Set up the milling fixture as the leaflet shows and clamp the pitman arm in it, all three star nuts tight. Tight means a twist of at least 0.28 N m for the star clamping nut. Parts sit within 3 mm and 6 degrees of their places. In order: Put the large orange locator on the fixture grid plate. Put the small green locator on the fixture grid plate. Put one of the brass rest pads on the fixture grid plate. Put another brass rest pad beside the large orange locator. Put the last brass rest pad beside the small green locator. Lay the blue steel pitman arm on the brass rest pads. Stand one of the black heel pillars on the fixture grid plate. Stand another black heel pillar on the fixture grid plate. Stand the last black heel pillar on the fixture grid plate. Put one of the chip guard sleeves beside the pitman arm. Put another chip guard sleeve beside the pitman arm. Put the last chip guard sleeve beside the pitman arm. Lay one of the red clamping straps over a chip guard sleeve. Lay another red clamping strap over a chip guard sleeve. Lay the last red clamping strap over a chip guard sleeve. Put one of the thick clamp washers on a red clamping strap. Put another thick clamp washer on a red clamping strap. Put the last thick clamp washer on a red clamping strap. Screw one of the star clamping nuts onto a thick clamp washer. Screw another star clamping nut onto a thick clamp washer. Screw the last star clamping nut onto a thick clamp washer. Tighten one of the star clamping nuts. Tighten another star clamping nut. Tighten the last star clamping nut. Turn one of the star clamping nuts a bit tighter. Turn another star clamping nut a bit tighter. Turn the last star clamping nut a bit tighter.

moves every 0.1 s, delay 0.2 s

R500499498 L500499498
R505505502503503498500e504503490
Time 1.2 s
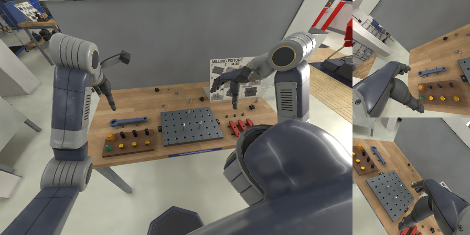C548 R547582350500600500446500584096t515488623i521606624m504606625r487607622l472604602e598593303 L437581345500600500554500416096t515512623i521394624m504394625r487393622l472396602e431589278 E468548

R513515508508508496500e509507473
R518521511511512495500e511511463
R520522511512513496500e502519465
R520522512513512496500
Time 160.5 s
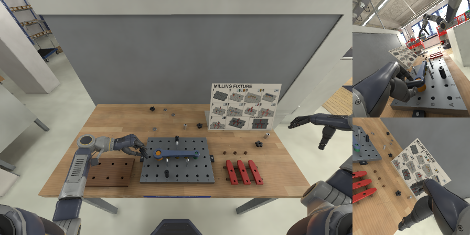C545 R636609332500600500455500589096t515488623i521606624m504606625r487607622l472604602e608606271 L462643328559581500423556468007t516469624i515438624m506455563r490458556l478458551e420629249 E500546

L524494481515510501500
L526494482515511502500
L526495484515511502500
L526496486515510502500
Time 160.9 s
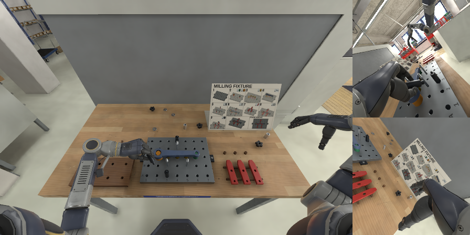C545 R636609332500600500455500589096t515488623i521606624m504606625r487607622l472604602e608606271 L473641321558581510419559495007t516469624i515439624m506455563r490458556l478458551e426632244 E500546

L526496487515510502500
L525496488515510503500
L525496488515510503500
L526495488516510503500
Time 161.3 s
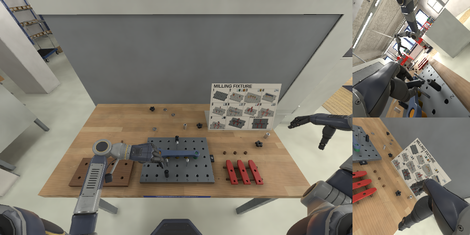C545 R636609332500600500455500589096t515488623i521606624m504606625r487607622l472604602e608606271 L485639316557580520418553520007t516469624i515439624m506455563r490458556l478458551e432633243 E500546

L527494489516510504500e500500502
L527494490515510504500t501481493r500499500e496499504
L526495490515509505500e496499506
L527498491515509505500
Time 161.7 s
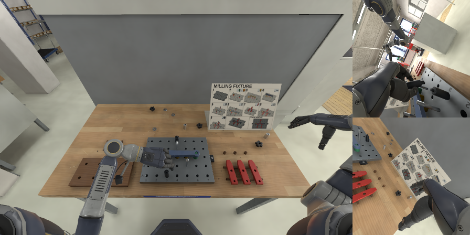C545 R636609332500600500455500589096t515488623i521606624m504606625r487607622l472604602e608606271 L497637313556578530420541544007t516469624i515439624m506455563r490457556l478458551e433634243 E500546

L526505492515509505500
L523512492515509505500
L518519493515509506500
L512524494515509506500
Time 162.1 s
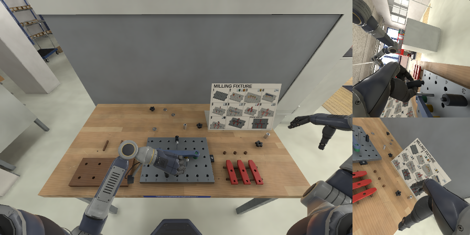C545 R636609332500600500455500589096t515488623i521606624m504606625r487607622l472604602e608606271 L509639310554575540425521562007t516469623i515438624m506455563r490457556l478458551e433634245 E500546

L507526496513508505500e507501492
L502525498510506505500e506501492
L499515498e504501495
L499504498
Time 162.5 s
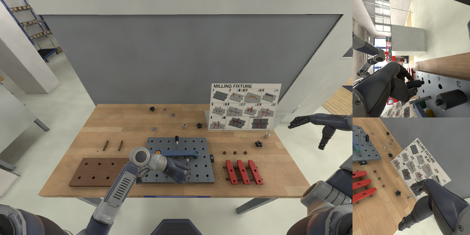C545 R636609332500600500455500589096t515488623i521606624m504606625r487607622l472604602e608606271 L513650309552571547431502573007t516469623i515438624m506455563r490457556l478458551e436634242 E500546

L499499498500500500500
hold
hold
hold
L499500499
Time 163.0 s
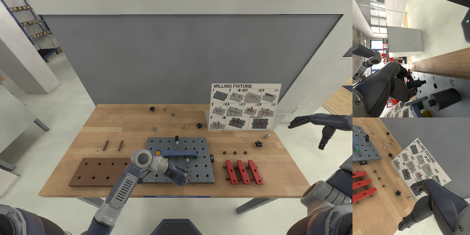C545 R636609332500600500455500589096t515488623i521606624m504606625r487607622l472604602e608606271 L513651309552571548432501573007t516469623i515438624m506455563r490457556l478458551e437634242 E500546

hold
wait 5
L498499498
hold
hold
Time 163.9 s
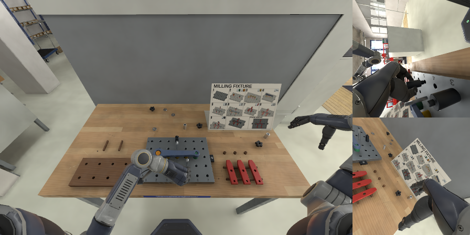C545 R636609332500600500455500589096t515488623i521606624m504606625r487607622l472604602e608606271 L513652309552571548432501573007t516469623i515438624m506455563r490457556l478458551e437634242 E500546

L499499498
hold
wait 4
L500500499500500503500t500481494
L502499500500500506500e493498515
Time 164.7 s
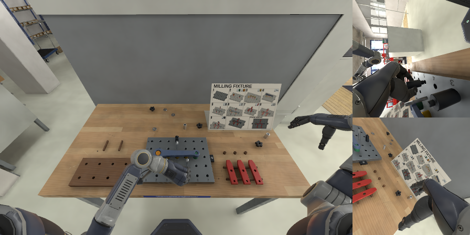C545 R636609332500600500455500589096t515488623i521606624m504606625r487607622l472604602e608606271 L513651309552571548432501573007t516469623i515438624m506455563r490457556l478458551e437634242 E500546

L503499500
L501501499
L500503499
L500503499
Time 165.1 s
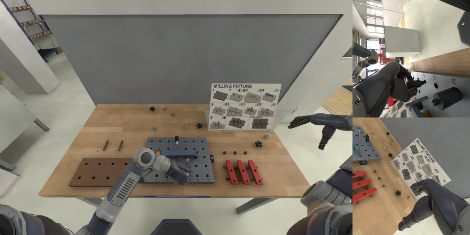C545 R636609332500600500455500589096t515488623i521606624m504606625r487607622l472604602e608606271 L514652309548574547432497573007t515469624i515438624m506455563r490457556l478458551e435634245 E500546

L500503499
L500503499
L499504499
L499504499
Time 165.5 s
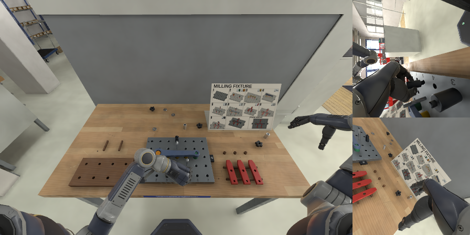C545 R636609332500600500455500589096t515488623i521606624m504606625r487607622l472604602e608606271 L514653309548574548432497573007t515469624i515438624m506455563r490457556l478458551e436634245 E500546

L498504499
L498503499
Lt505481494
hold
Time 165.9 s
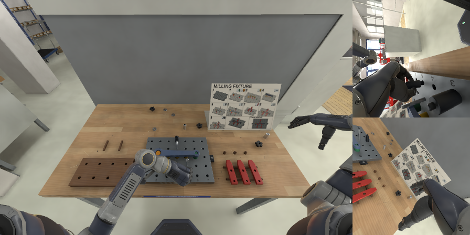C545 R636609332500600500455500589096t515488623i521606624m504606625r487607622l472604602e607606271 L514654310549573548432497573007t512469623i515438624m506455563r490457556l478458551e436634244 E500546

hold
L497501501
hold
L497501500
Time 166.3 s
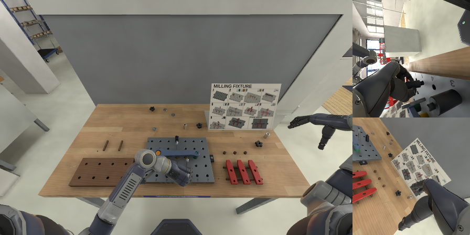C545 R635609332500600500455500589096t515488623i521606624m504606625r487607622l472604602e607606271 L514654310549573548432497573007t513469623i515438624m506455563r490457556l478458551e436634244 E500546

L496501498
hold
L499502498
L500502499
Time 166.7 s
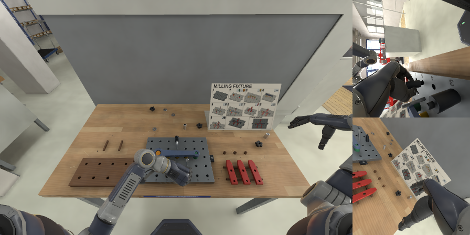C545 R635609332500600500455500589096t515488623i521606624m504606625r487607622l472604602e608606271 L514654309549573548432497573007t514469624i515438624m506455563r490457556l478458551e437634244 E500546

L500502500t505481493
L499502501
L497502501
L497503500
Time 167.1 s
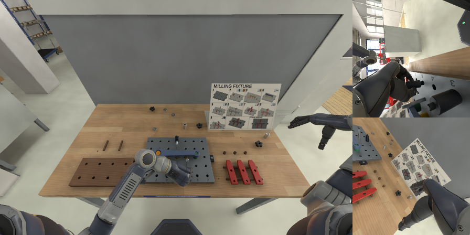C545 R636609332500600500455500589096t515488623i521606624m504606625r487607622l472604602e608606271 L515654310548573548432497573007t513469623i515438624m506455563r490457556l478458551e436634244 E500546

L497503499
hold
L497503499
hold
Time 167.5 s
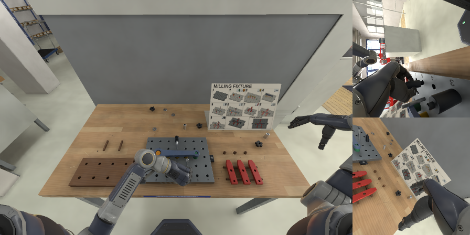C545 R635609332500600500455500589096t515488623i521606624m504606625r487607622l472604602e607606271 L514654310549573548432498573007t513469623i515438624m506455563r490457556l478458551e436634244 E500546

Lt506481494
hold
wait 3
L493497498500500498500
L490491498501500496500
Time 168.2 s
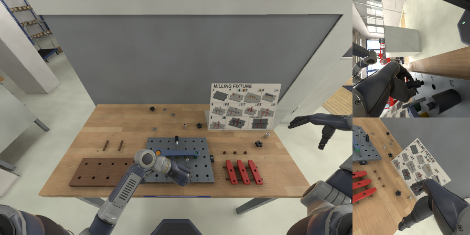C545 R635609332500600500455500589096t515488623i521606624m504606625r487607622l472604602e607606271 L514654309549573548432497573007t513469623i515438624m506455563r490457556l478458551e437634244 E500546

L493491498501500496500
L497495498
hold
hold
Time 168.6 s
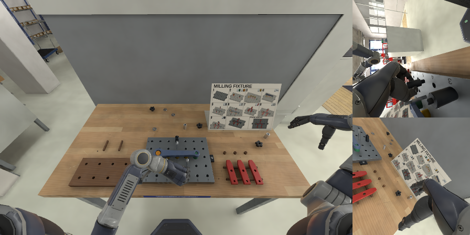C545 R636609332500600500455500589096t515488623i521606624m504606625r487607622l472604602e608606271 L512651309552570548432500573007t518469624i515438624m506455563r490457556l478458551e442635239 E500546

hold
hold
Lt500481493
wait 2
L502500498504500501500e502500497
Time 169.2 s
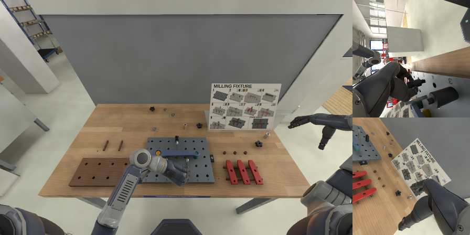C545 R636609332500600500455500589096t515488623i521606624m504606625r487607622l472604602e608606271 L512651309552571548432500573007t518469624i515438624m506455563r490457556l478458551e441635240 E500546

L505500499507500503500e496500498
L504501499506500502500e493499500
L502503498t499481494
L500504499
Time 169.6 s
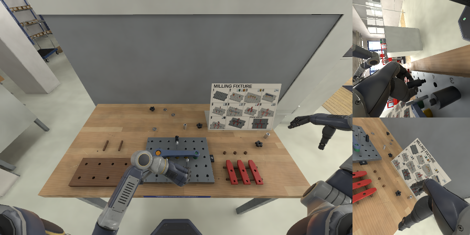C545 R636609332500600500455500589096t515488623i521606624m504606625r487607622l472604602e608606271 L513651309550569553432493573007t518469624i515438624m506455563r490457556l478458551e440635239 E500546

L500504499
L500504498
L500503498
L499503498
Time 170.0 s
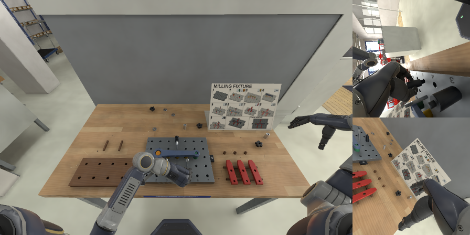C545 R636609332500600500455500589096t515488623i521606624m504606625r487607622l472604602e608606271 L514653310550568553432493573007t517469624i515438624m506455563r490457556l478458551e438635239 E500546

L500504498
hold
hold
hold
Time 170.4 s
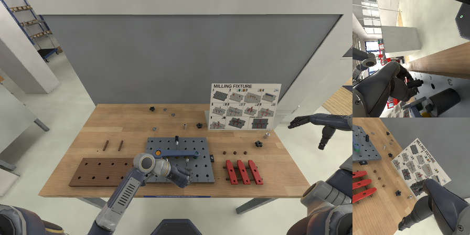C545 R636609332500600500455500589096t515488623i521606624m504606625r487607622l472604602e608606271 L515655309550568553432493573007t517469624i515438624m506455563r490457556l478458551e437634240 E500546

L499503499
L498507499t499481493
hold
hold
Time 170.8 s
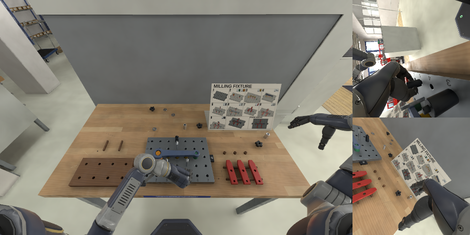C545 R636609332500600500455500589096t515488623i521606624m504606625r487607622l472604602e608606271 L514657309550568553432493573007t516469624i515438624m506455563r490457556l478458551e435634240 E500546

L499501498
hold
hold
Lt500486495i502515495
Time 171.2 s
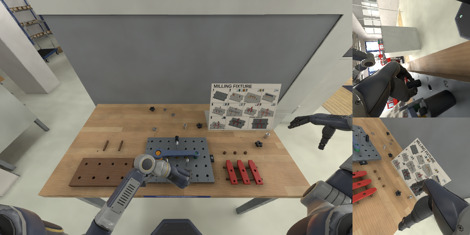C545 R636609332500600500455500589096t515488623i521606624m504606625r487607622l472604602e608606271 L514657309550568553432493573007t515469624i515438624m506455563r490457556l478458551e435634240 E500546

L499500499t500495499i501505499
Lt500501500i500499500
L499499500t500502500i500498500
L499498499t500503500i500497500
L499495498t500504500i500496500
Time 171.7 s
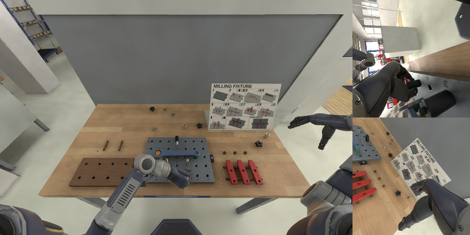C545 R636609332500600500455500589096t515488623i521606624m504606625r487607622l472604602e608606271 L514657309550568553432493573010t515471624i515436625m506455563r490457556l478458551e435634240 E500546

L499487499t500506500i500495500m500500502r500502504l500502503
L499479499i500495500m500500506r500501503l501503505e513502501
L499470497r500502507l501503505e500500510
L499465497m500500506r500500504l501501504e486498522
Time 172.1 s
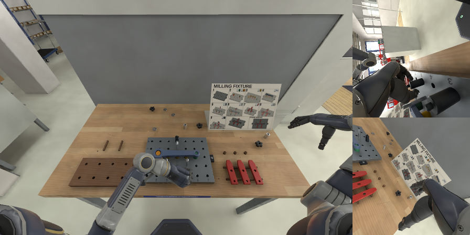C545 R636609332500600500455500589096t515488623i521606624m504606625r487607622l472604602e608606271 L514652310550568553432493573019t515477624i515431625m506455565r490458559l478460553e438635240 E500546

L499474498i500499501m500501505r500500504l500500504
L499489499r500500502
Lm500501503r500500502
Lm500500502l501500501
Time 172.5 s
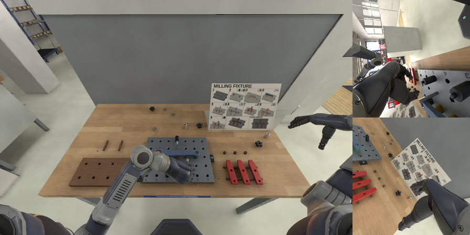C545 R636609332500600500455500589096t515488623i521606624m504606625r487607622l472604602e608606271 L514641309550568553432493573020t515478624i515428626m506456572r490459564l478461558e434634246 E500546

Lr500500501
Lr500501501
hold
Lr500501501
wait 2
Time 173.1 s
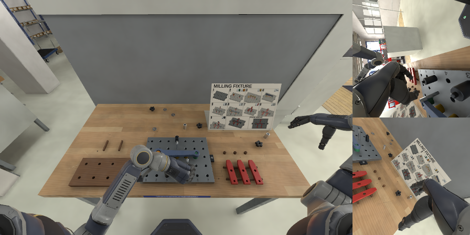C545 R636609332500600500455500589096t515488623i521606624m504606625r487607622l472604602e608606271 L514641309550568553432493573020t515478624i515429626m506457574r490460566l479461559e434634246 E500546

hold
Ri501500500r500495501
Rm501500500r500472499l501485506
Ri502500500m502500500r501440477l505454502
Rr502442452l507437477
Rr505467448l506453454
Rr503493468l504482458
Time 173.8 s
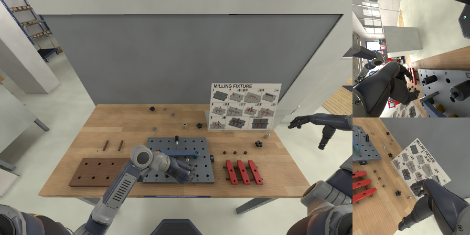C545 R636609332500600500455500589096t515488623i523605624m505606625r486558611l473571608e608606271 L514641309550568553432493573020t515478624i515429626m506457574r490460566l479461559e434634246 E500546

Rr500499492l500500480
Rr500500498l501500496
R494498502t500506501i501490501m500493500r499500498l501500497 L495497500498498499500
R480498509t500512501i501485501m500488500e498503497 L484491502493494498500
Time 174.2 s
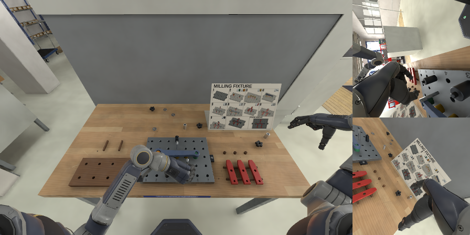C545 R636609332500600500455500589096t515488623i523606624m506606625r491540569l478539562e608606271 L514641309550568553432493573020t515478624i515429626m506457574r490460566l479461559e434634246 E500546

R466500515t500512501i500486500m500488500l500501498e498506493 L474487504489490497500
R458505519t500513500i500489500m500488500e492511497 L468489505487488497500
R454511521t500512500i500488500m500488500e484515504 L466492505487487497500
R453513522t500513500i500487500m500488500e480515507 L465494507487487497500
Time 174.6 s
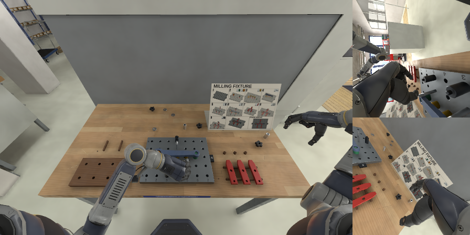C545 R626609337500600500455500589077t515500624i524590625m506594625r490540566l479539560e606608270 L506638310547573550425503566020t515478624i515429626m506457574r490460566l479461559e435634244 E500546

R453514522t500512500i500488500m500488500e480515507 L466495507487486497500
R451516522t500511500i500495500m500488500e480514506 L465495506487486497500
R450516521t500510500i500495500m500490500 L466494505488486497500
R452516522t500502500i500496500m501495500 L466495506488486498500
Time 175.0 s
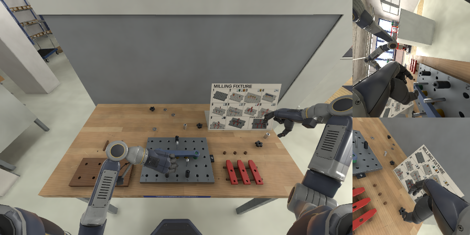C545 R605616347500600500455500589047t515515624i524575625m506579625r490540566l479539560e597615272 L492635313541580544414519546020t515478624i515429626m506457574r490460566l479461559e437634241 E500546

R453516522t500503500m501497500 L467495507488485499500
R452516521501499500500i500499500 L466495507488485499500
R452516520501497500500t501510498i499496499m500495498r500500498l500500498 L465495507489485499500
R455516520501495500500t500501500i500499500m500499500r500501500l500500499 L466495507489484499500
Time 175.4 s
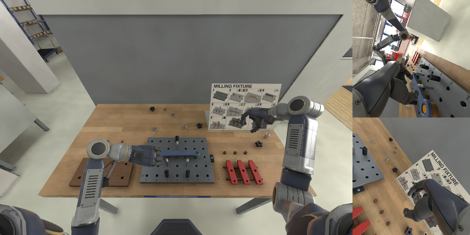C545 R584623357500600500455500589035t515521624i524571625m507571625r490540566l479539560e589619276 L477633316535586537407528522020t515478624i515429626m506457574r490460566l479461559e433634241 E500546

R457517521500494500500t500499500i500501500m500501500r500500501l501500500 L467495506489484500500
R455517522500493500500r500500501l500500501 L467495506490484500500e483495502
R453516522501493500500i500501500 L466494507491484500500
R454515521501493500500 L466494507491484501500
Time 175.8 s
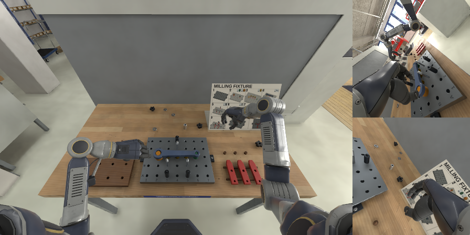C545 R564631366500600499448501586031t515524624i524570625m507570625r490540566l479539559e583619281 L462631318528591530405531494020t515478624i515429626m506457574r490460566l479461559e428632242 E500546

R455514520501493500500 L466494506491484501500
R455513521501493500500 L465495506491483501500
R455513522501493501500 L465495506491483501500
R455513521501493501500 L466494506492483502500
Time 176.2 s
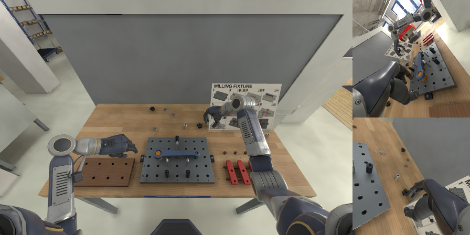C545 R544638375500600500439501580033t515523624i524570625m507570625r490540566l478539560e576616289 L446629321521595522410528467020t515478624i515429626m506457574r490460566l479461559e421630243 E500546

R456513520501494500500 L466494506492483503500
R457513519501494500500 L466494506492483503500e480489503
R464514517501495500500 L466495507493483503500e480489502
R476518512501496500500 L466496507493483503500
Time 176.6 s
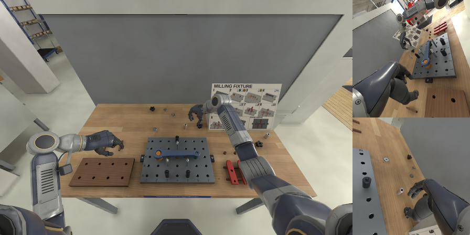C545 R524644385500600499432501573033t515523624i524570625m507571625r490540566l478539560e567610298 L431627324514598514421520441020t515478624i515429626m506457574r490460566l479461559e414626244 E500546

R487518506 L467496506494483504500
R496510502 L468494506494482504500
R501502500 L467493506494482505500
L466493507495484505500
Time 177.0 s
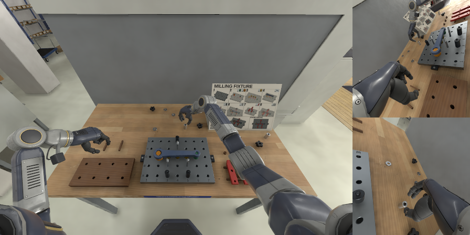C545 R514652389501600500428501569033t515523624i524570625m507571625r490540566l478539560e562607301 L415625327507600506439509421020t515478624i515429626m506457574r490460566l479461559e407622245 E500546

L471494506496487504500
L484497503498493502500
hold
L502499499
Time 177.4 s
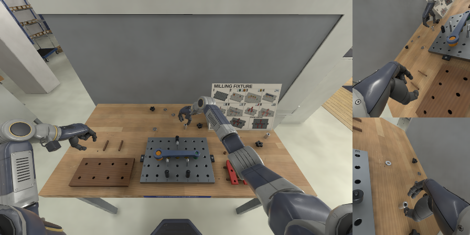C545 R514652390501600500428500570033t515523624i524570625m507571625r490540566l478539560e562608301 L401623329501600500457500410020t515478624i515429626m506457574r490460566l479461559e402617248 E500546

hold
hold
hold
L502499499
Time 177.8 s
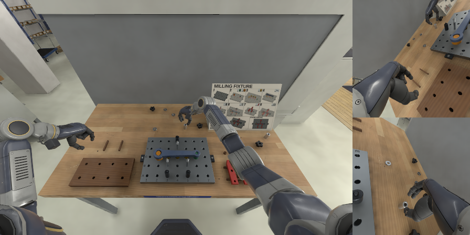C545 R515652390500600500428500570033t515523624i524570625m507571625r490540566l478539560e562608301 L401623329500600500458500409020t515478624i515429626m506457574r490460566l479461559e402617248 E500546

R502499499 L503499499
hold
L502499499
hold
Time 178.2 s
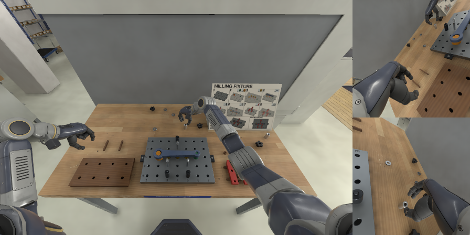C545 R515652390501600500428500570033t515523624i524570625m507571625r490540566l478539560e562608301 L402623329500600500458500409020t515478624i515429626m506457574r490460566l479461559e402618248 E500546

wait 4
R501506499500500501500
R501512499
R501515499
R501514499
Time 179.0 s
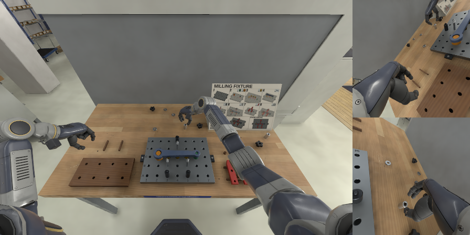C545 R515654390500600500428500570033t515523624i524570625m507571625r490540566l478539560e562608301 L402623329500600500458500409020t515478624i515429626m506457574r490460566l479461559e402618248 E500546

R501512499
R501509498
R501505498
R501501499
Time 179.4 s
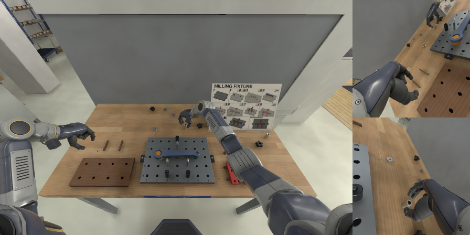C545 R515660390500600500428500570033t515523624i524570625m507571625r490540566l478539560e561609300 L402623329500600500458500409020t515478624i515429626m506457574r490460566l479461559e402618248 E500546

hold
R501499499
Rt500504500i500497500m500496500
Rt500511500i500489500m500489500
Rt500504500i500499500m500499500r500500499
